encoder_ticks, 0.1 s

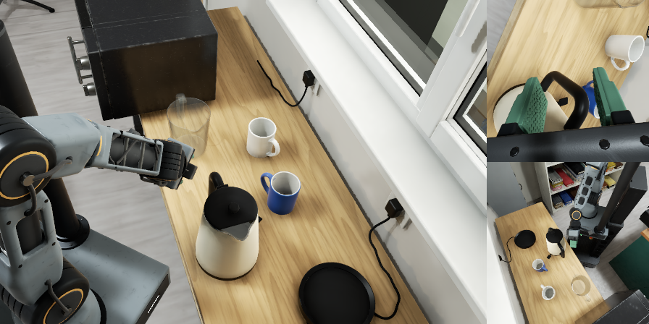R joints -76 0 140 64 18 16, 100 381 223, -15 57 -81, 2 82 57, 52. Torso joints 530. Camera 452 -179 1053, -21 60 -77, 90 42 7
1184,2047,3635,2781,2255,2227,52,530

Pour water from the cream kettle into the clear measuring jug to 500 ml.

1072,2077,3646,2796,2050,2158,52,530
